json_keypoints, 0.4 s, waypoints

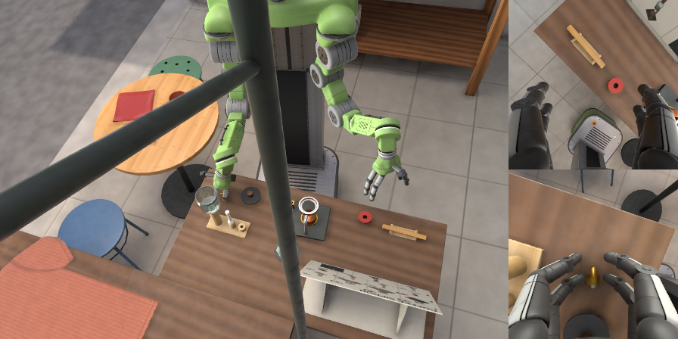R 427 -243 766, 5 -27 -96, -99 -17 -1, 31, tips 19 -24 147, 18 23 147, -18 23 147, -18 -22 146. L 416 413 901, 29 11 -95, 57 -82 8, 126, tips 18 74 147, 18 -74 147, -18 -74 147, -18 74 147. Base. Camera 1244 255 2273, -52 -21 -83, -18 98 -13
{"right": {"points": [420.6, -211.6, 881.3, 451.9, -239.0, 765.9, 401.7, -247.8, 765.6], "thumb": [18.8, -23.6, 146.9], "index": [18.4, 23.4, 146.6], "middle": [-18.4, 22.6, 146.6], "ring": [-18.4, -22.3, 146.1]}, "left": {"points": [381.8, 400.1, 1015.3, 458.0, 353.3, 907.0, 374.3, 472.5, 895.2], "thumb": [18.4, 74.0, 146.6], "index": [18.4, -74.1, 146.5], "middle": [-18.4, -74.1, 146.5], "ring": [-18.4, 74.1, 146.5]}, "base": [0.0, 0.0, 0.000]}

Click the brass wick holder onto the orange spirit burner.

{"right": {"points": [418.7, -199.1, 879.5, 450.8, -237.7, 767.6, 400.8, -246.4, 767.8], "thumb": [18.9, -23.1, 146.4], "index": [18.4, 22.8, 146.6], "middle": [-18.4, 23.7, 146.9], "ring": [-18.4, -22.7, 146.1]}, "left": {"points": [390.0, 382.1, 1008.3, 460.0, 331.3, 897.5, 384.5, 456.1, 889.0]}, "base": [0.2, -0.2, 0.000]}
